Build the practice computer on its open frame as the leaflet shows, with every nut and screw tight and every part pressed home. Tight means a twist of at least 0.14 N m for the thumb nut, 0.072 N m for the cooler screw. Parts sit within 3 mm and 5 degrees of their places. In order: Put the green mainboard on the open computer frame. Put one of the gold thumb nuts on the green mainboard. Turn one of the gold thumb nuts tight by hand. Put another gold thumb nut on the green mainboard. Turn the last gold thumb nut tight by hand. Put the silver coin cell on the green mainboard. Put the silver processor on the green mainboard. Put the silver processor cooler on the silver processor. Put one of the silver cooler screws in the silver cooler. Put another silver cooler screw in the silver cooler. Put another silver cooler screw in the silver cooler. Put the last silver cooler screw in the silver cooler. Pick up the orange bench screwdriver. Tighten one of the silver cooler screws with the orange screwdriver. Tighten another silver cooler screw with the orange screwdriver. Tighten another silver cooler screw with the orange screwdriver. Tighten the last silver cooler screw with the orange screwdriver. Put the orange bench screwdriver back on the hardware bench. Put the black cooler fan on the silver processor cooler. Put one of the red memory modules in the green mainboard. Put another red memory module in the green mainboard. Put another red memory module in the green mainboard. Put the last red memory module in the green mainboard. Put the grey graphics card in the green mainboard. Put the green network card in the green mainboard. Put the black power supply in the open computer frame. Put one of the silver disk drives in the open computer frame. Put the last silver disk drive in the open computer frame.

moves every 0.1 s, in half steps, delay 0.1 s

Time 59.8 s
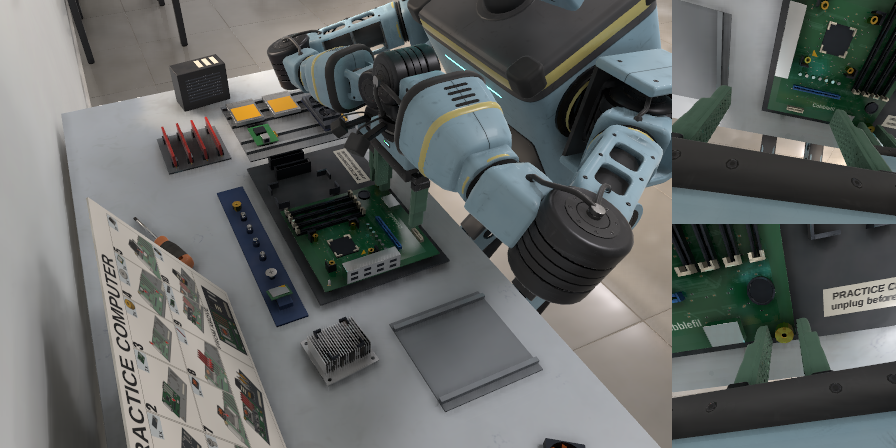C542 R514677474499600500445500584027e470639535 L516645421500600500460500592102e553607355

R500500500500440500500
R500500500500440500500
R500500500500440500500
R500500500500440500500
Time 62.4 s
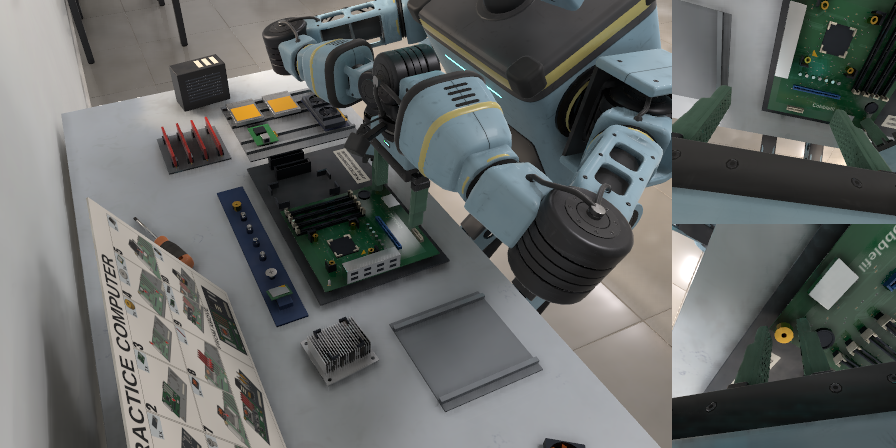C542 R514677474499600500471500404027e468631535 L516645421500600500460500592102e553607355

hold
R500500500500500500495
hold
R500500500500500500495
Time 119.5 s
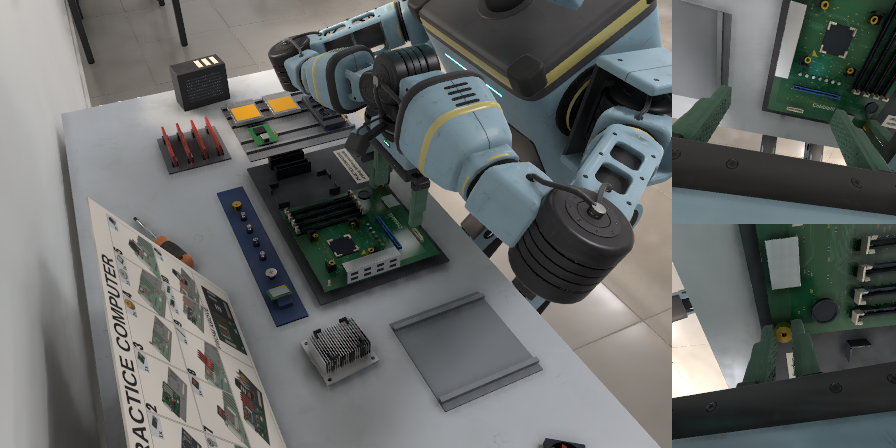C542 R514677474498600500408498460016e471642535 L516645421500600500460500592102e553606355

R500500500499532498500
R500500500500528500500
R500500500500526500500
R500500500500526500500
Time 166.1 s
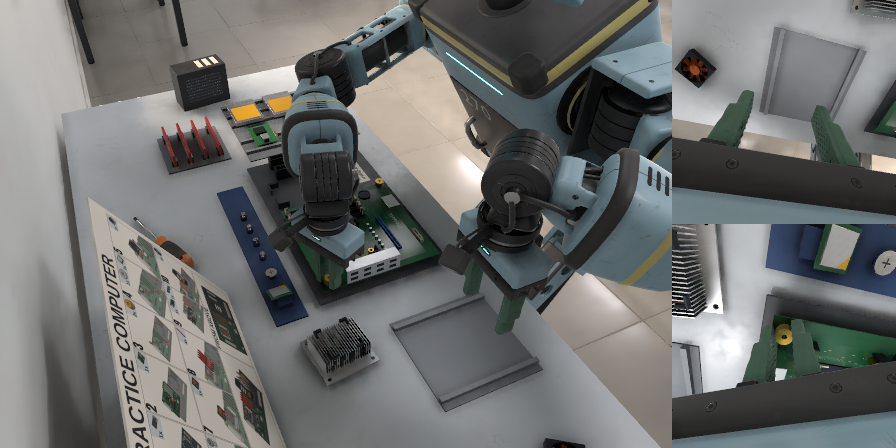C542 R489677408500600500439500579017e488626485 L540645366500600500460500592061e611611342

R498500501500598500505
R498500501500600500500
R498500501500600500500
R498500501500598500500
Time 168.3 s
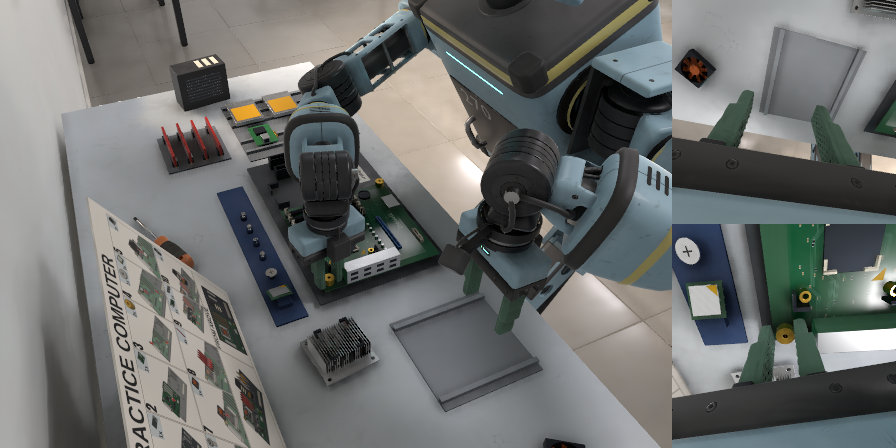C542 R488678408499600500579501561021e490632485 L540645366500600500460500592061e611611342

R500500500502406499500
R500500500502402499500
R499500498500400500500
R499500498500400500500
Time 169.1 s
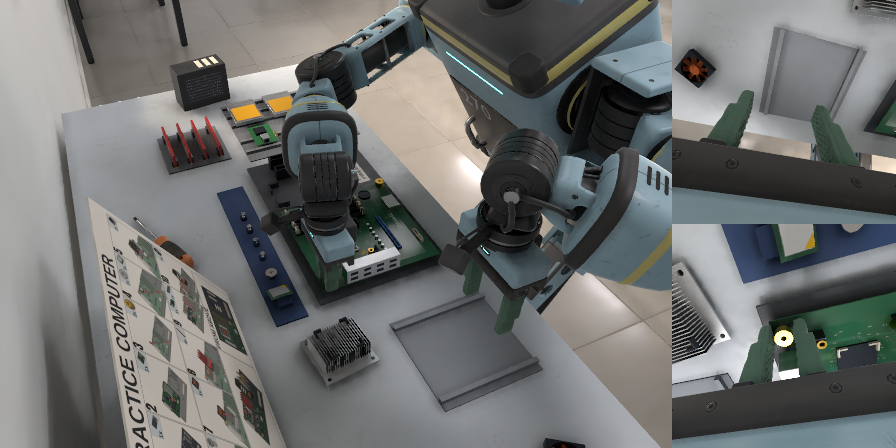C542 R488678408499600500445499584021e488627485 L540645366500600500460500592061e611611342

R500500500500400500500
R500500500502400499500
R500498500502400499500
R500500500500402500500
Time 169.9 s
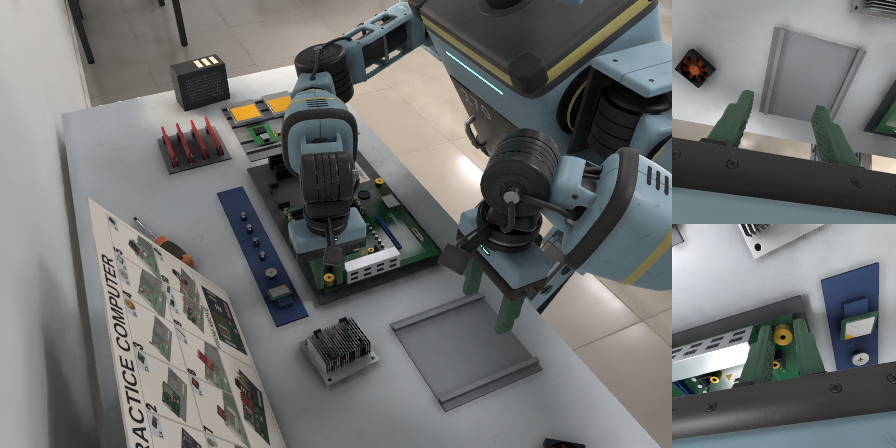C542 R489678408499600500413499450021e487623485 L540645366500600500460500592061e611611342

R497498499500400500500
R500498500502402499500
R498500501503402501500
R500500500500400500500
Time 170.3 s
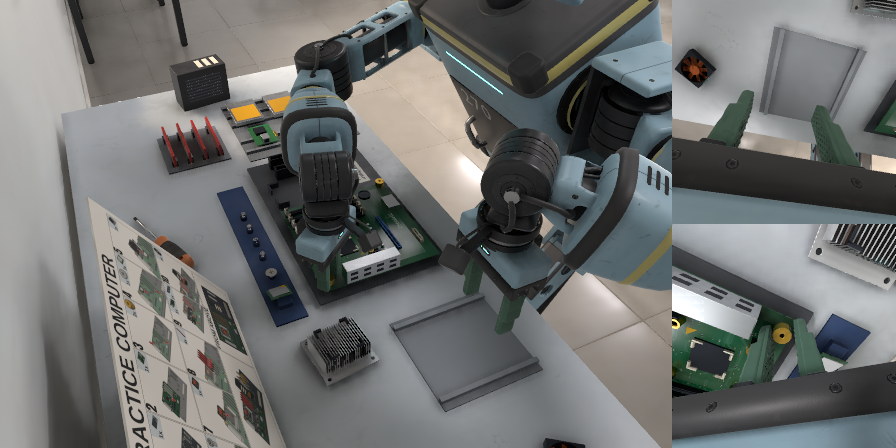C542 R488678408499600500471500404021e487622485 L540645366500600500460500592061e611611342

R500500500500400500500
R500500500500400500500
R500500500502400499500
R500500500502400499500
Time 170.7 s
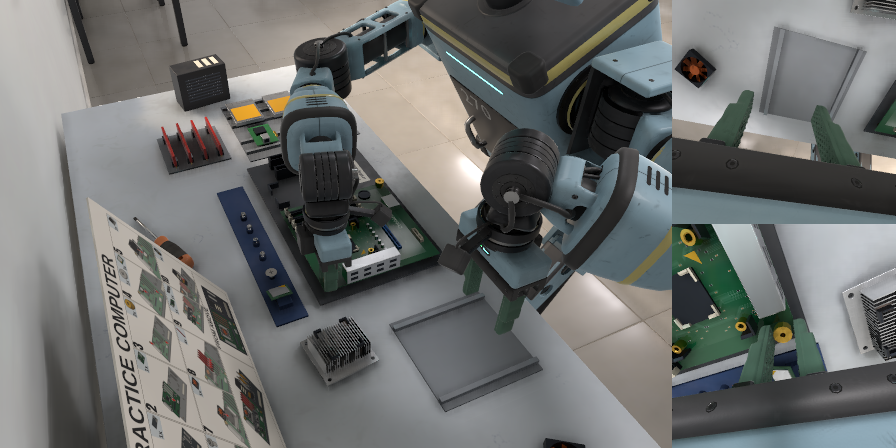C542 R488678408500600500545500411021e487621485 L540645366500600500460500592061e611611342

R500500500500400500500
R500500500500404500500
R500500500500434500500
R500500500500474500500
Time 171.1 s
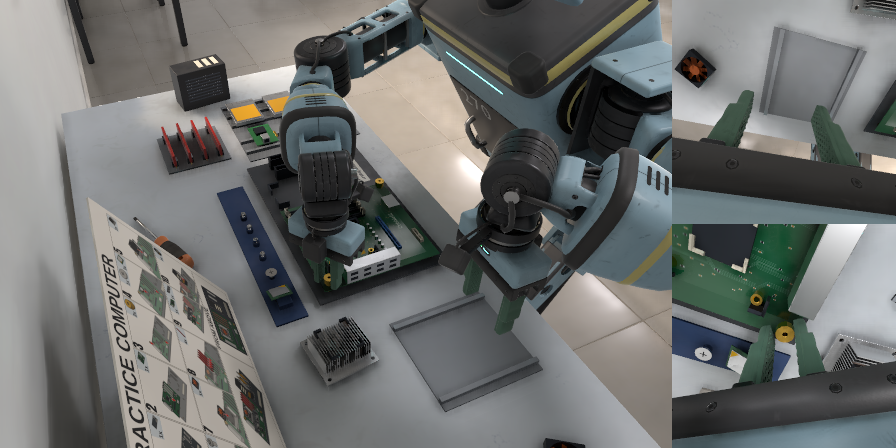C542 R488678408500600500590500457021e487620485 L540645366500600500460500592061e611611342

hold
hold
R500500500500502500495
hold
R498500501501500502495
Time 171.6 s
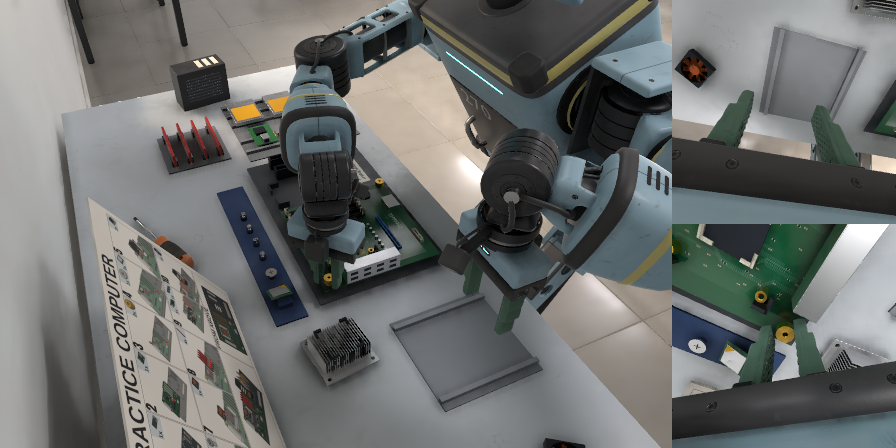C542 R488678408500600500591500459018e487620485 L540645366500600500460500592061e611611342

hold
R498500501500516500500
R498500501500556500500
R498500501500586500500
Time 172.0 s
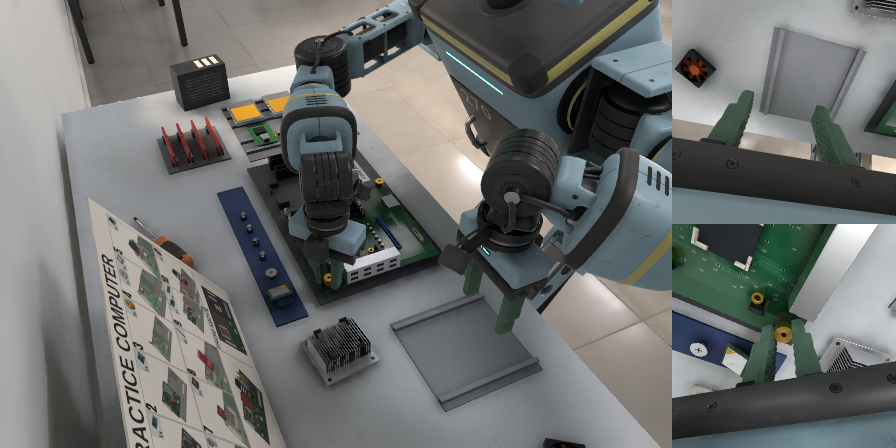C542 R488678408500600500582500442018e487620485 L540645366500600500460500592061e611611342

R498500501500598500500
R498500501498600501500e500512500
R499500498498600501500
R499500498500600500500
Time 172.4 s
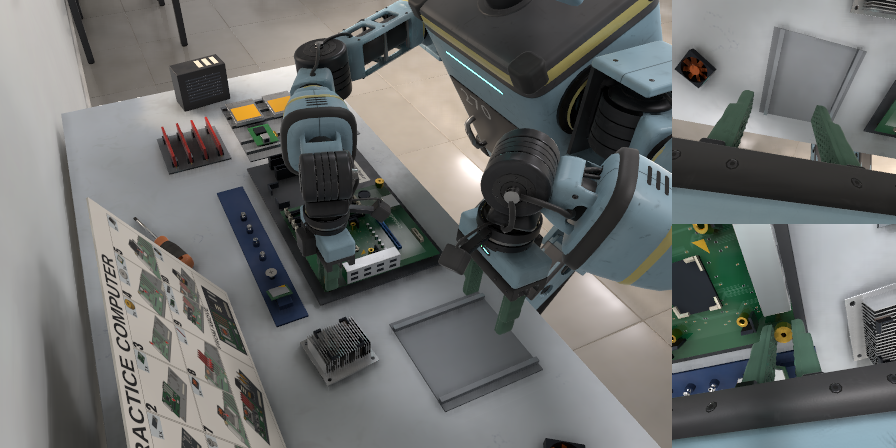C542 R488678408499600500521500402018e487622485 L540645366500600500460500592061e611611342

R499500498498600501500
R499500498498600501500
R501502497498600501500
R500502496498598501500
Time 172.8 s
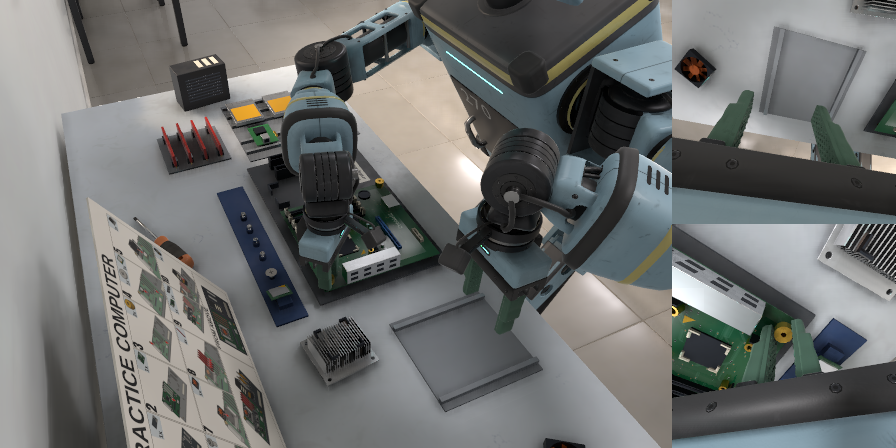C542 R488678409499600501448500415018e488623485 L540645366500600500460500592061e611611342

R500502496497600499500
R500502496497598499500
R498500497498600501500
R498500497498600501500
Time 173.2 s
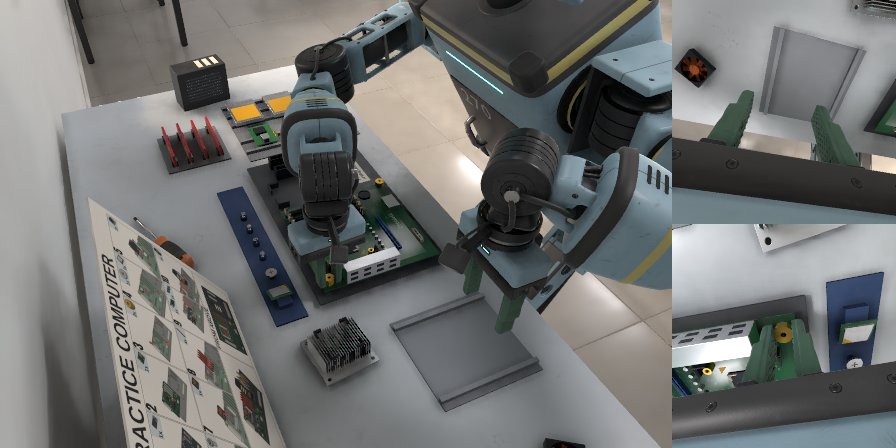C542 R489678409500600501404500474018e488624485 L540645366500600500460500592061e611611342

R498500497497600502500
R497500495497600502500
R497500495498600501500
R496500498498600501500
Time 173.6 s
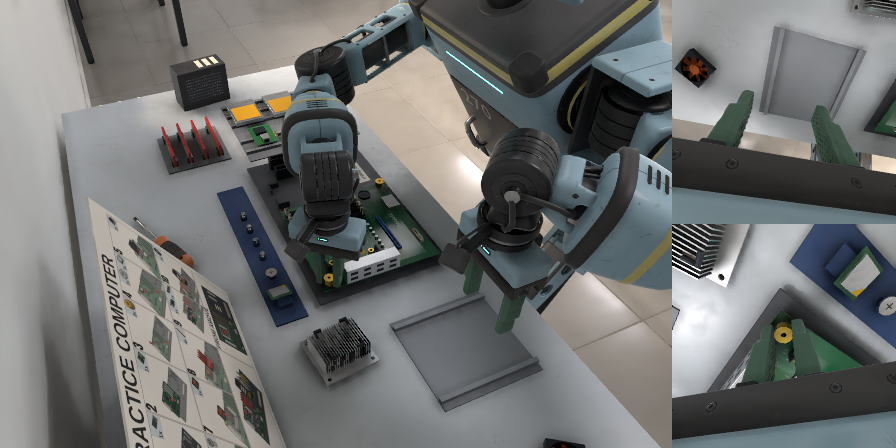C542 R489678408500600500412500548018e488625485 L540645366500600500460500592061e611611342

R497500499499598503500
R497500499501598502500
R498500501500600500500e505514497
R498500501498600501505
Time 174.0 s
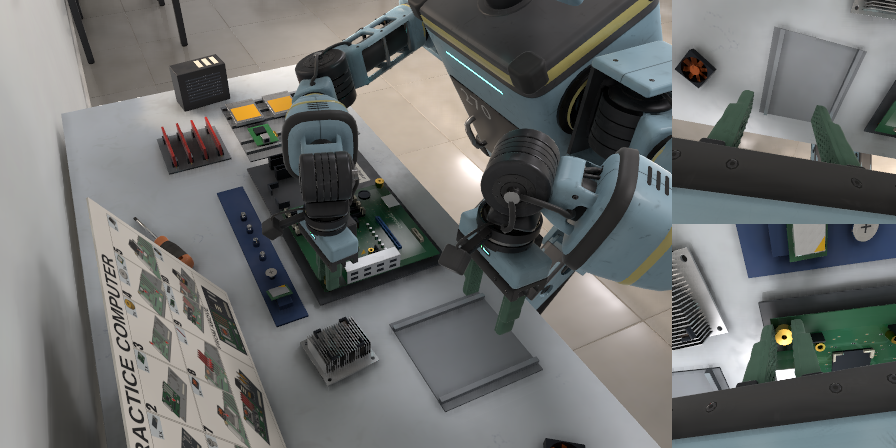C542 R488678408499600500469499595017e488627485 L540645366500600500460500592061e611611342

R499500498498600501500
R499500498500600500500
R499500498500598500500
R499500498498600501500
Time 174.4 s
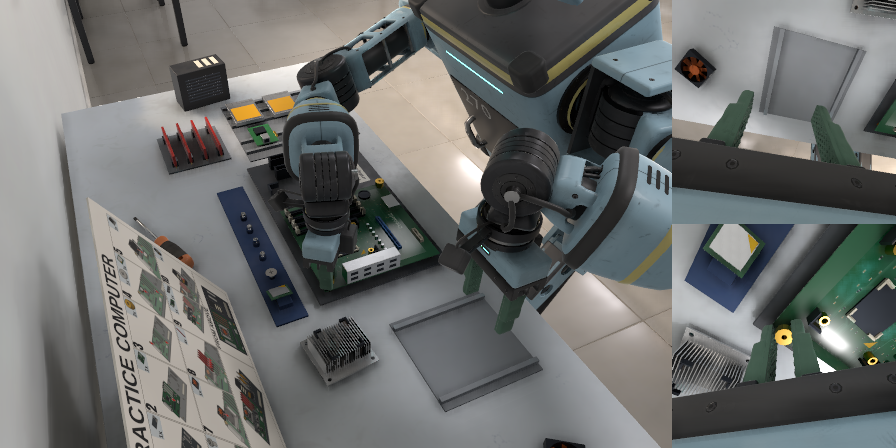C542 R488678408499600501542500591016e489630485 L540645366500600500460500592061e611611342

R499500498498600501500
R499500498498584501500
R499500498498544501500
hold
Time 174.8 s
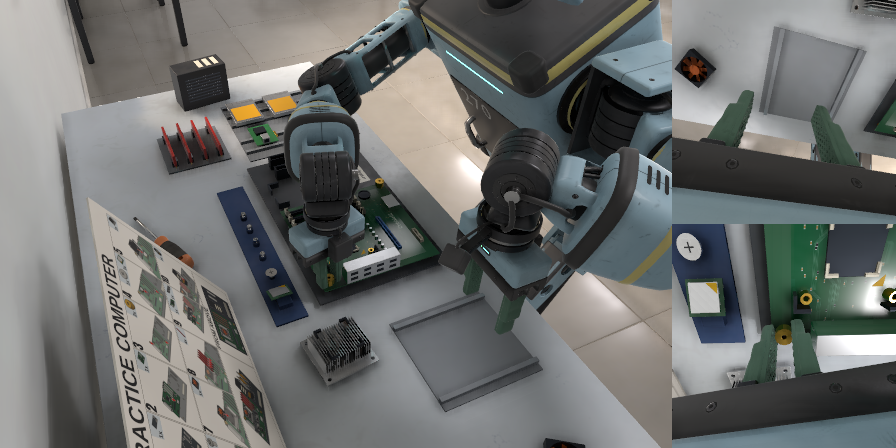C542 R488678409499600501585500553016e490631485 L540645366500600500460500592061e611611342

hold
R498500497498500501515
R498500497500500500505
hold
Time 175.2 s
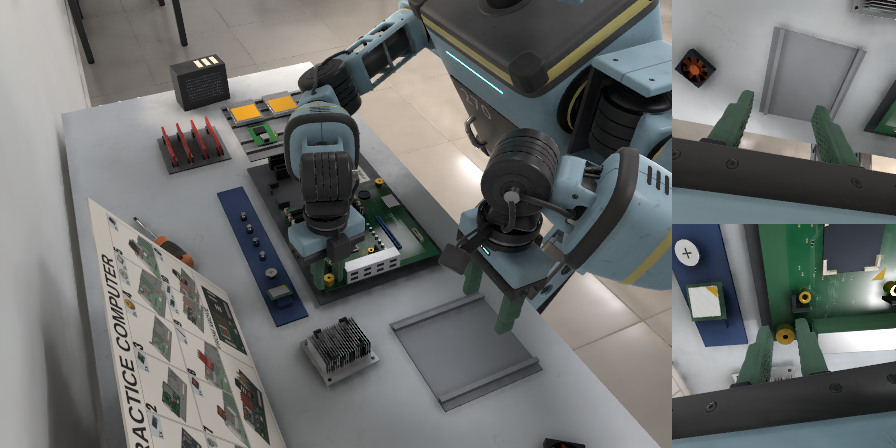C542 R488678408499600501585500552029e490631485 L540645366500600500460500592061e611611342

R502500499500498500495
R502500499498496501500
R500500500500466500500
R498500501500426500500
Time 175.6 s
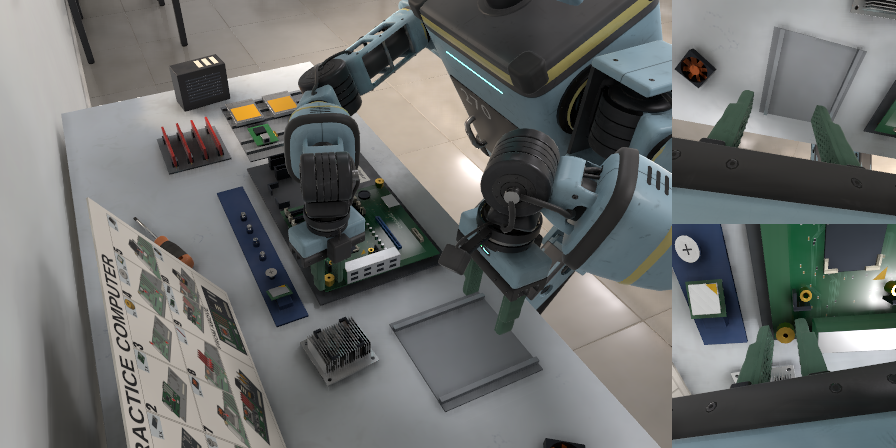C542 R488678408499600500579500561024e490631485 L540645366500600500460500592061e611611342

R500500500500406500500
R500500500502402499500
R500500500502400499503
R500500500500400500500
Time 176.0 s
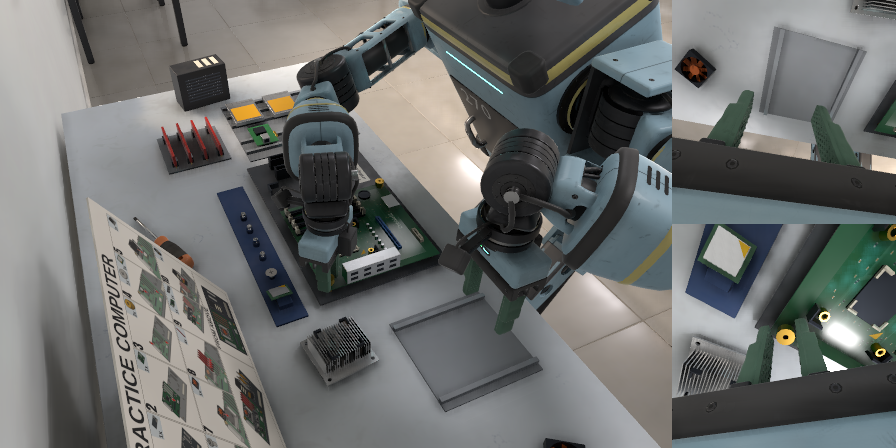C542 R488678408499600501517500599026e489628485 L540645366500600500460500592061e611611342

R500500500500402500496
R498500501500400500500
R500500500502400499500
R500502500500400500500
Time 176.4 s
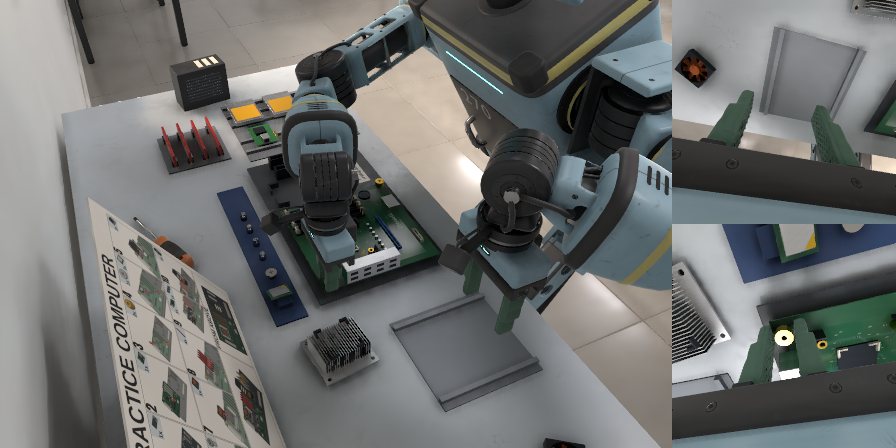C542 R488678408499600501445499583022e488626485 L540645366500600500460500592061e611611342

R502500499500402500500
R500498500500402500500
R500500500500400500500
R500500500502400499500
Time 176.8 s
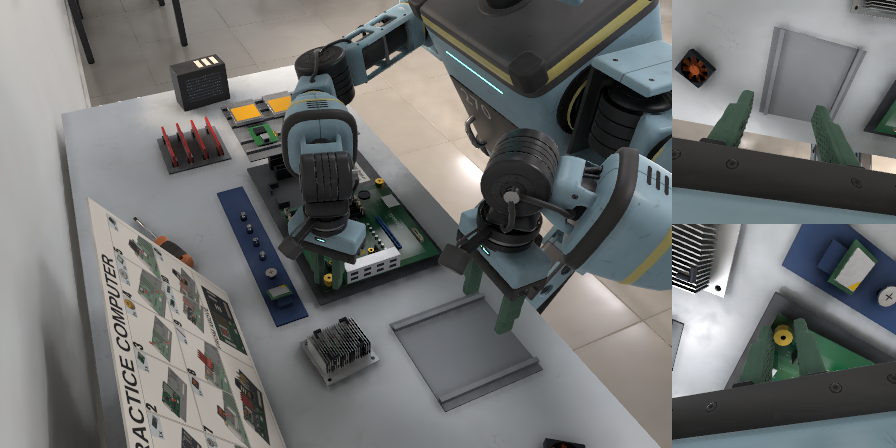C542 R488678408499600500403499523022e488625485 L540645366500600500460500592061e611611342

R500500500502400499500
R500500500500400500500
R500500500500402500500
R500500500500402500500
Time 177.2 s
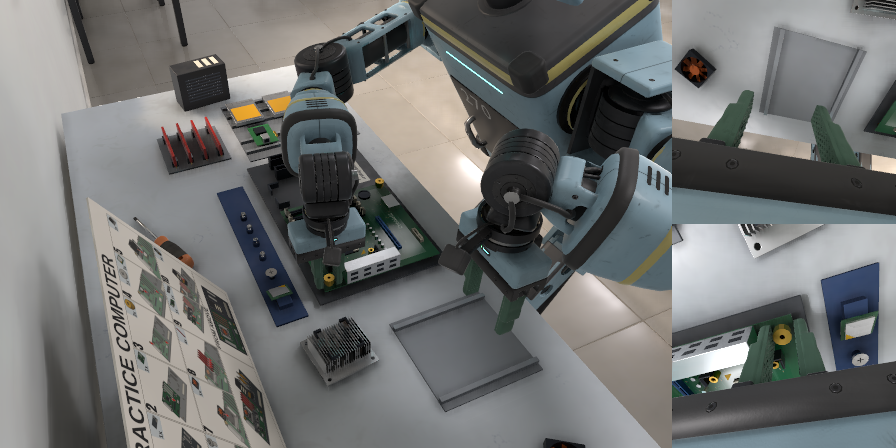C542 R488678408499600500413499450022e487623485 L540645366500600500460500592061e611611342

R500500500500400500500
R500500500500400500500
R500500500500400500500
R500500500503402501500
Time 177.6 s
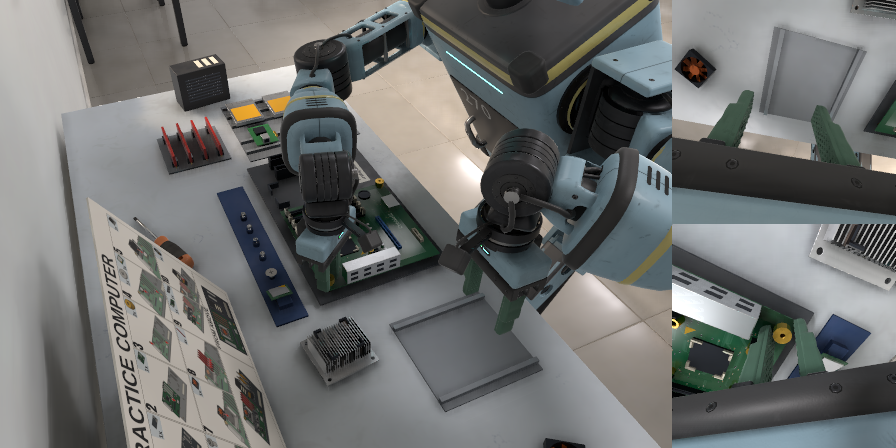C542 R488678408499600499472499404022e487622486 L540645366500600500460500592061e611611342

R500500500503400501500
R502500499500400500500
R500500500500402500500
R498500501502402499500
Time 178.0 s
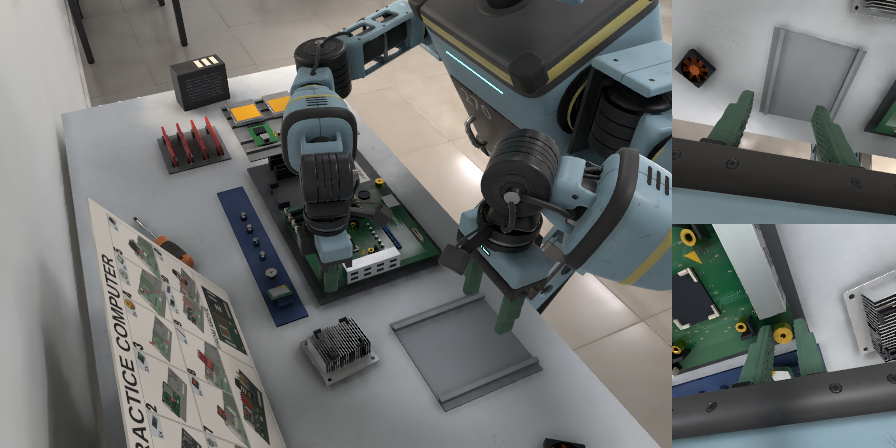C542 R488678408499600500545500411022e487621485 L540645366500600500460500592061e611611342

R500498500502400499500
R500500500500402500500
R500500500500434500500
R500500500500474500500
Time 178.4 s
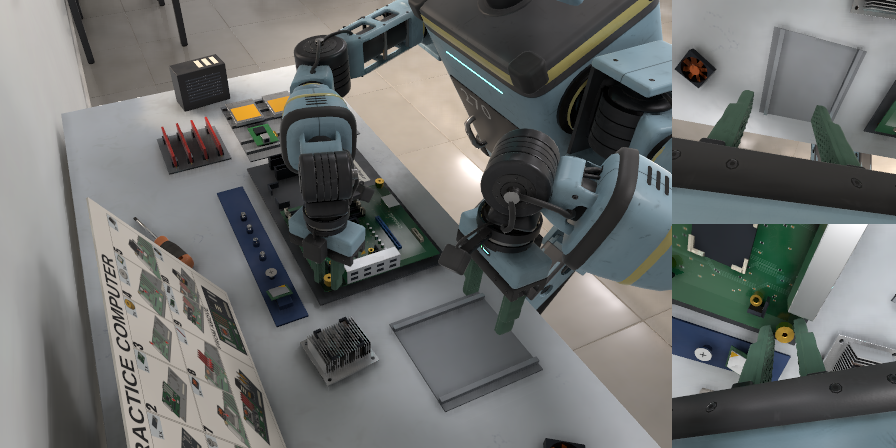C542 R488678408499600500590500457022e487620485 L540645366500600500460500592061e611611342

hold
hold
R500500500500502500495
hold
hold
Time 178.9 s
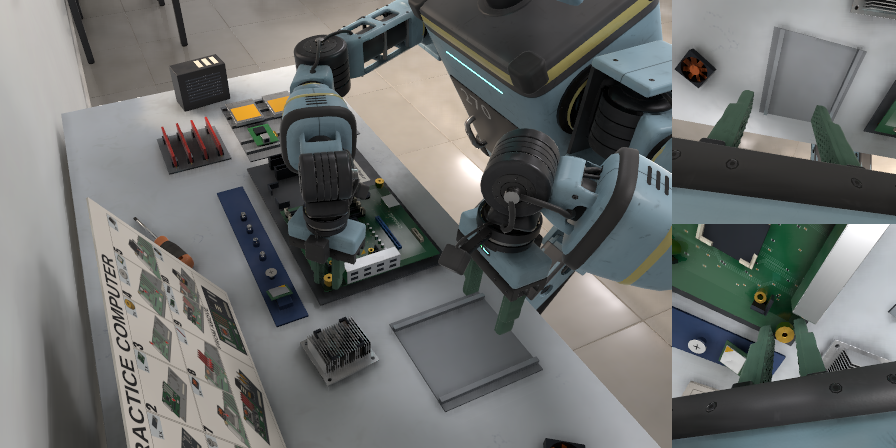C542 R488678408499600500591500458022e487620485 L540645366500600500460500592061e611611342

hold
hold
hold
R498500501500500500495
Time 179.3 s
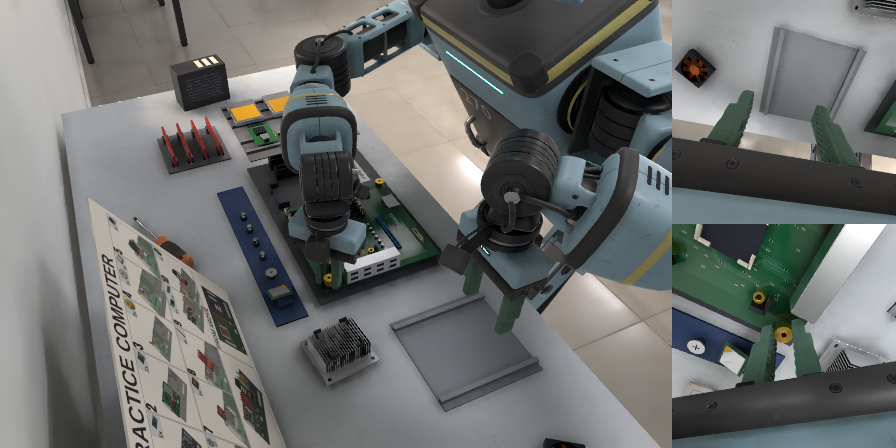C542 R488678408500600500591500458017e487620485 L540645366500600500460500592061e611611342

hold
R498500501500502500500
R498500501500534500500
R498500501500574500500e502510499
R498500501500594500500
R498500501500600500500
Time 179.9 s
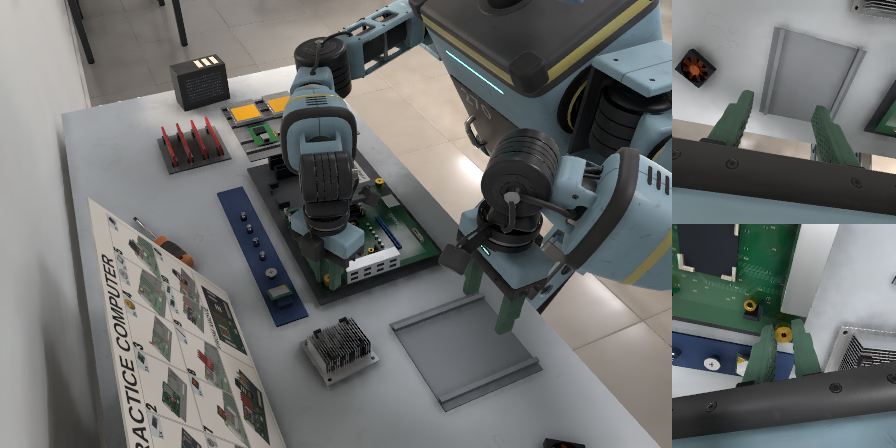C542 R488678408500600500563500422017e487621485 L540645366500600500460500592061e611611342

R500500500500600500500
R500500500500600500500
R500500500498598501500
R499500498498600501500
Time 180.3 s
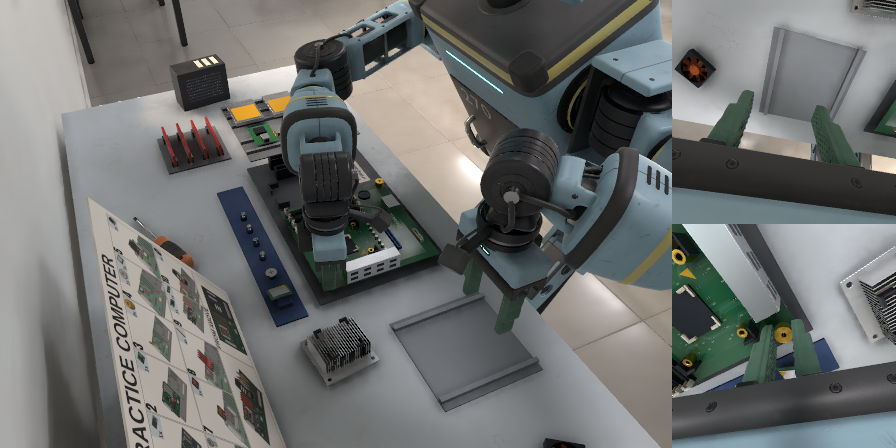C542 R488678409499600500483500401017e487622485 L540645366500600500460500592061e611611342

R499500498500600500500
R499500498498600501500
R499500498498600501500
R498500497498598501500
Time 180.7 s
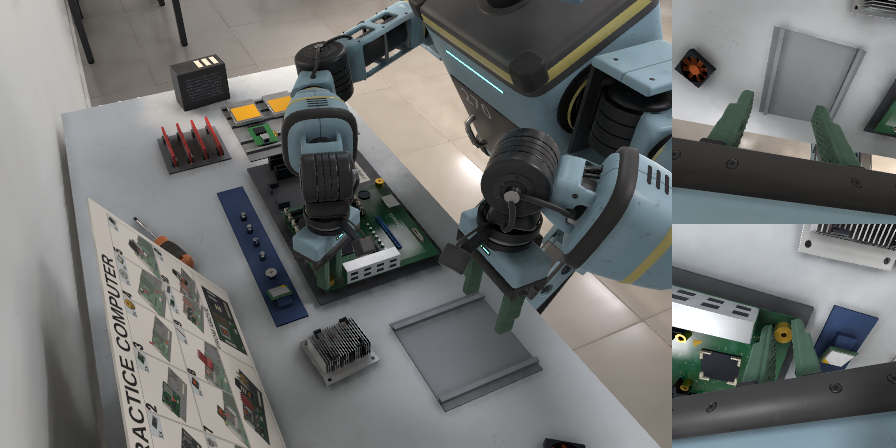C542 R488678409499600501426500433017e487623485 L540645366500600500460500592061e611611342

R498500497498600501500
R498500497498600501500
R498500497498600501500
R496500498498600501505
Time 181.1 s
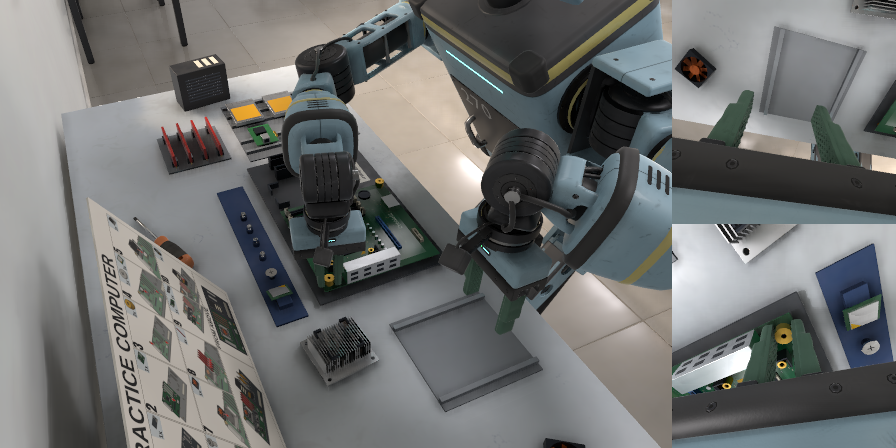C542 R489678408500600501401499512017e488624485 L540645366500600500460500592061e611611342

R496500498498600501500
R496500498498600501500
R496500498498600501500e501514502
R496500498498600501500
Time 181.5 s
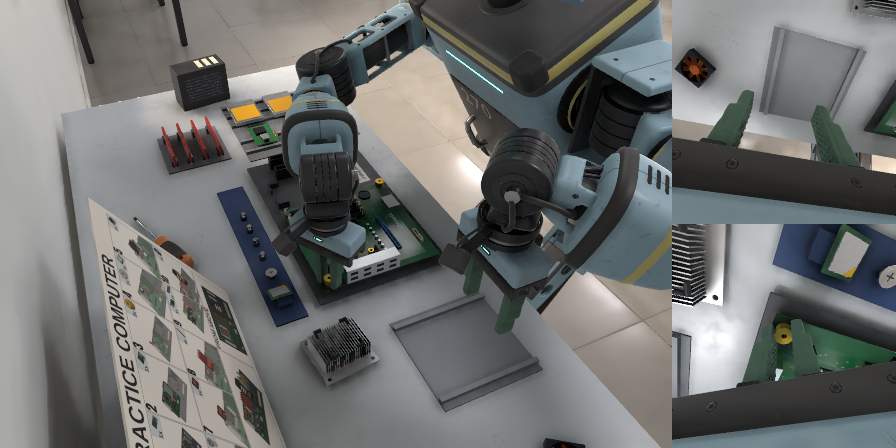C542 R489678408500600501429499570016e488626485 L540645366500600500460500592061e611611342

R496500498499600503500
R497500499499598503500
R497500499498598501500
R497500499498600501500
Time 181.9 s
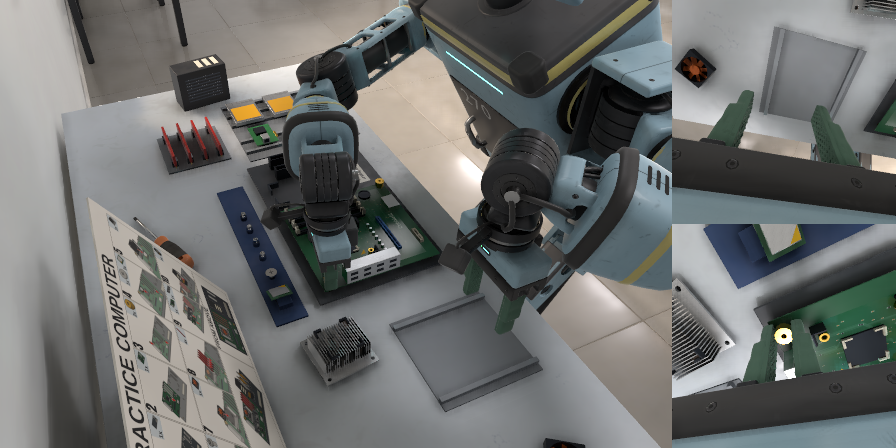C542 R489678408500600501496499600016e489628485 L540645366500600500460500592061e611611342

R497500499498600501500
R497500499498600501500
R497498499498600501500
R497498499498596501500
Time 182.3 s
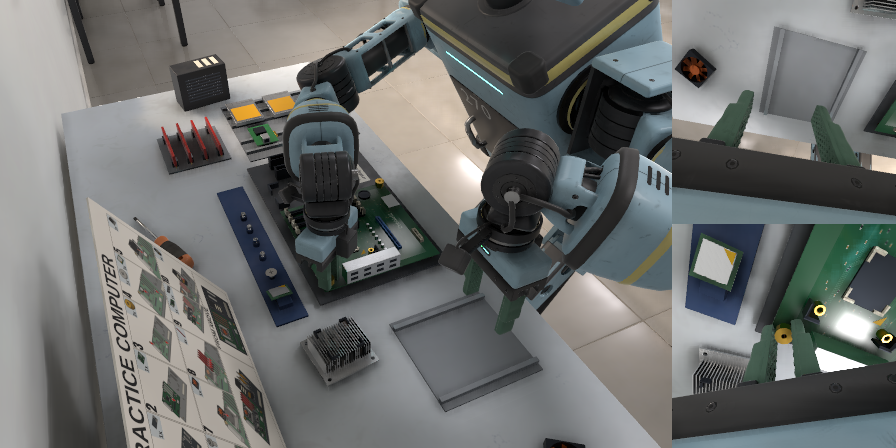C542 R489678408500600500566500575016e489630485 L540645366500600500460500592061e611611342

R497498499500566500500
hold
hold
hold
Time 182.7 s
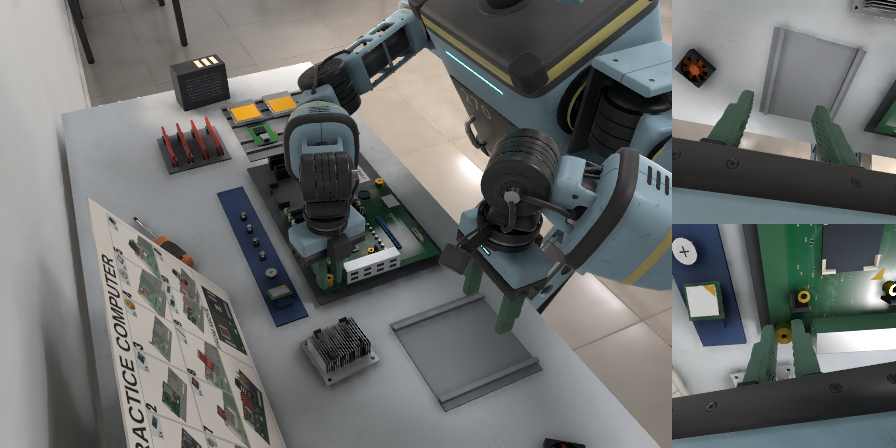C542 R489678408500600500585500553016e490631485 L540645366500600500460500592061e611611342

R497498499498500501514
R497498499498500501505
hold
R500500500500498500495
hold
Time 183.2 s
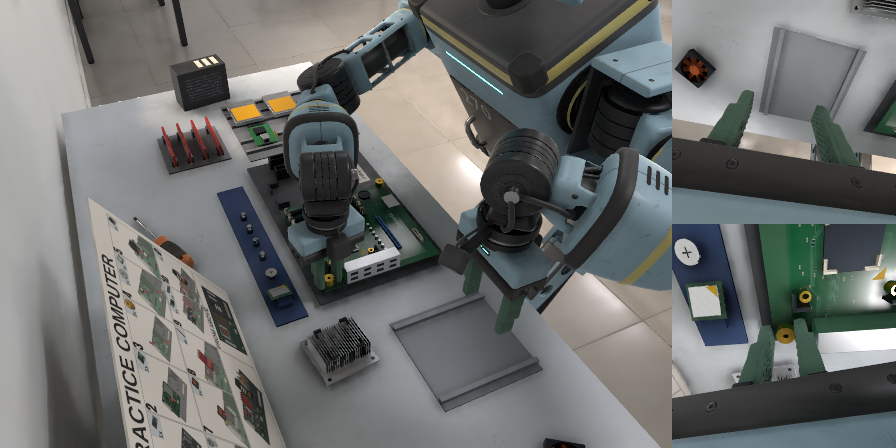C542 R488678408500600500585501552021e489631485 L540645366500600500460500592061e611611342

hold
R500500500500484500500
R500502500500446500500
R500502500503414501500
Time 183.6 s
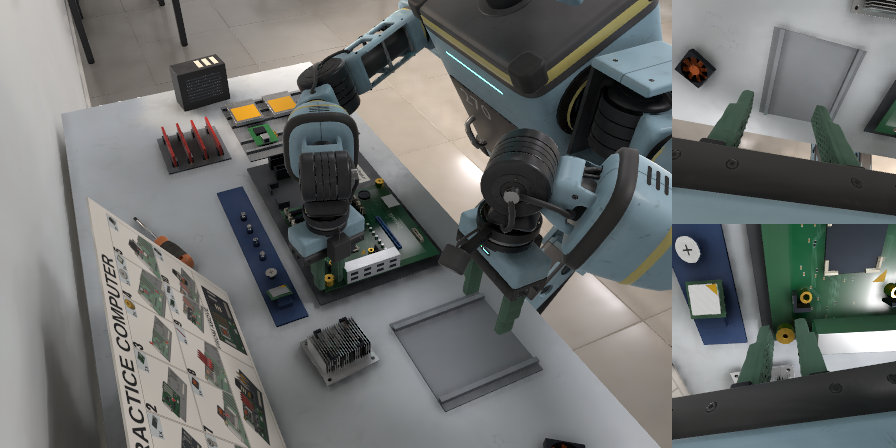C542 R488678408500600500579501561024e489631485 L540645366500600500460500592061e611611342

R500500500503402501503
R502500499500402500500
R500500500500400500495
R500500500500400500500
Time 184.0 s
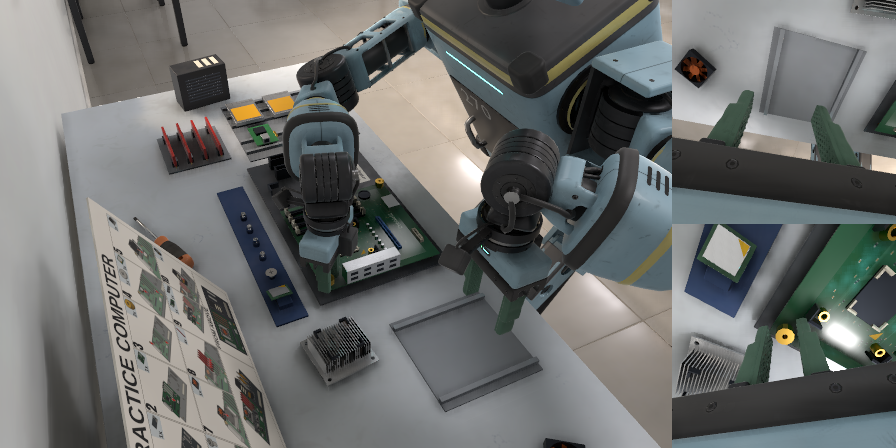C542 R488678408499600500518500598027e488628485 L540645366500600500460500592061e611611342

R500500500500400500500
R500500500502400499500
R500500500502402499500
R500500500500402500500
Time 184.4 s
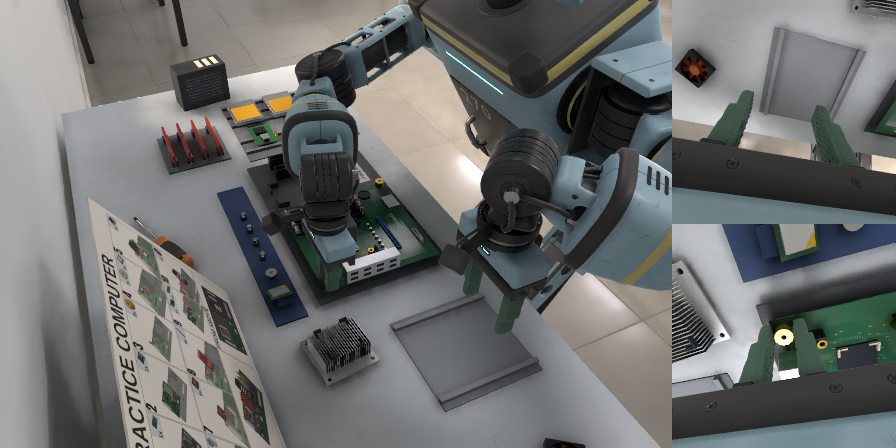C542 R488678408499600501445499583021e488626485 L540645366500600500460500592061e611611342

R498500501500400500500
R500500500500400500500
R502500499500400500500
R500500500500400500500
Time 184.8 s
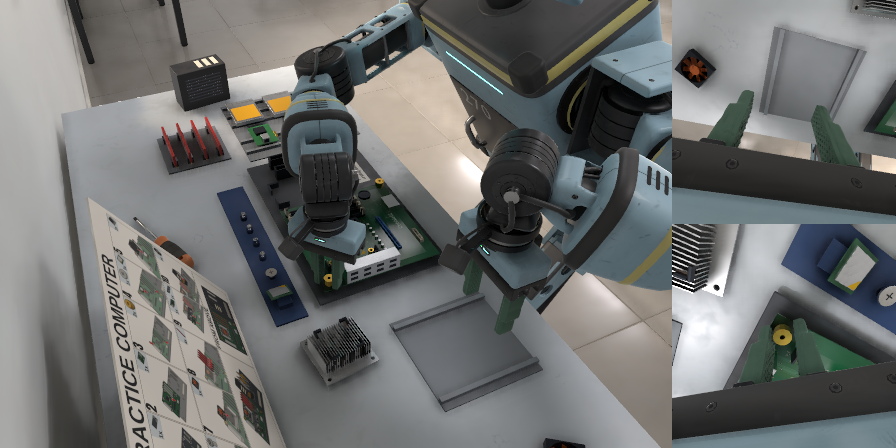C542 R489678408499600500403499523021e487624485 L540645366500600500460500592061e611611342

R500500500502402499500
R500500500502402499500
R500498500500400500500
R500498500500400500500
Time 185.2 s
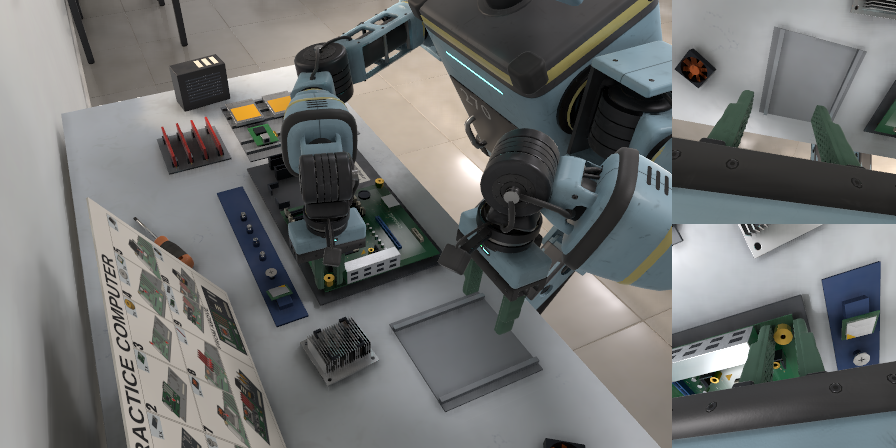C542 R489678408499600500413500450021e487623485 L540645366500600500460500592061e611611342

R500500500500400500500
R500502500500400500500
R500500500500402500500
R500500500502402499500
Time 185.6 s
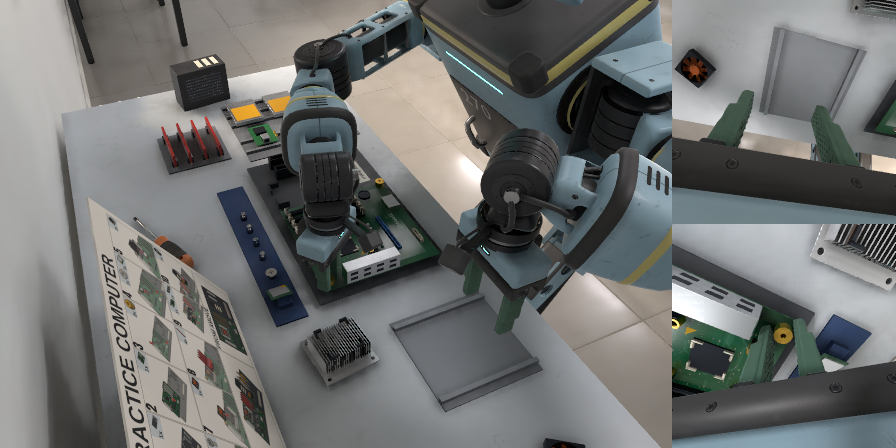C542 R488678408499600500472499404021e487622486 L540645366500600500460500592061e611611342

R500500500503400501500
R499500498501400502500
R499498498500400500500
R500500500500400500500
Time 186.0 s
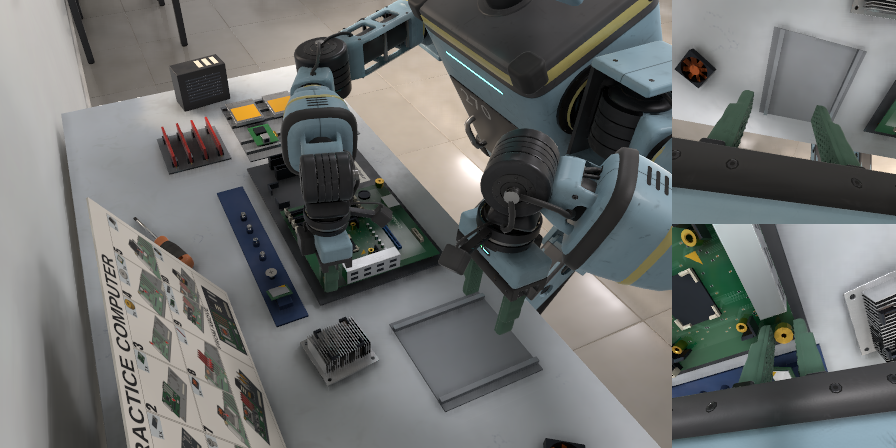C542 R488678408499600500545500411021e487620485 L540645366500600500460500592061e611611342

R500500500500402500500
R500500500502416499500
R500500500502456499500
R502500499500488500500
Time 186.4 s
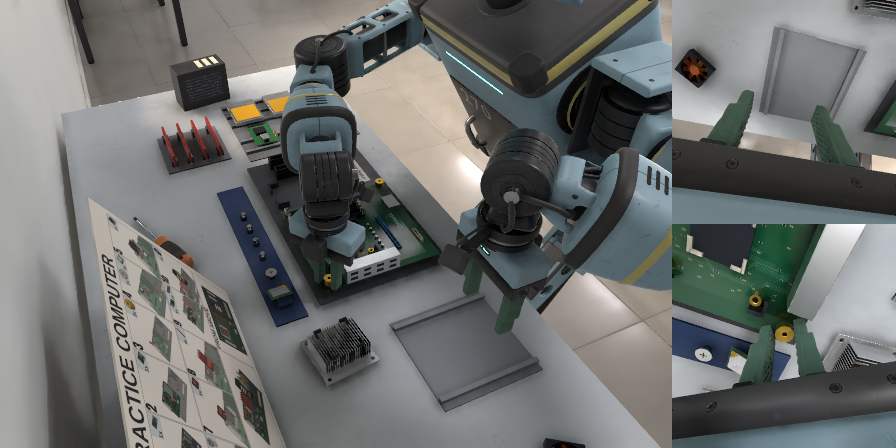C542 R488678408500600500590500457021e487620485 L540645366500600500460500592061e611611342

R500500500
hold
hold
R500500500500500500496
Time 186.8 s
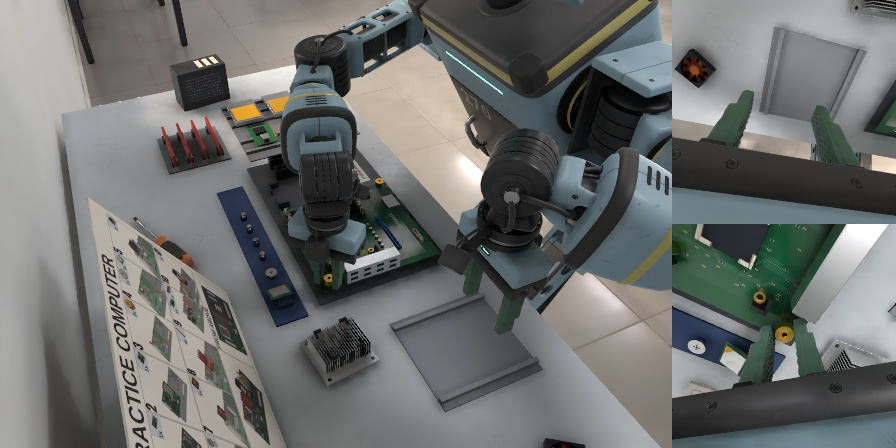C542 R488678408499600500591500458021e487620485 L540645366500600500460500592061e611611342

hold
R500500500500500500496
R498500501500500500496
hold
R498500501500500500496
R498500501500504500500
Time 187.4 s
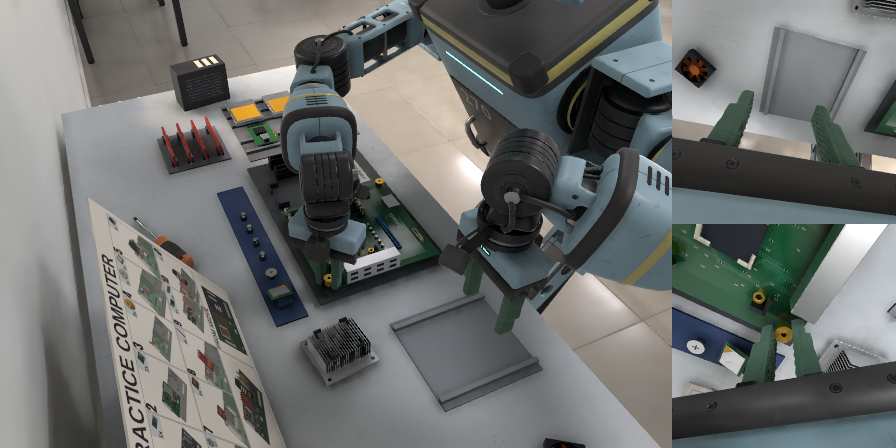C542 R488678408500600500591500459017e487620485 L540645366500600500460500592061e611611342

R498500501500534500500
R498500501500574500500
R498500501500594500500e502510499
R498500501500600500500
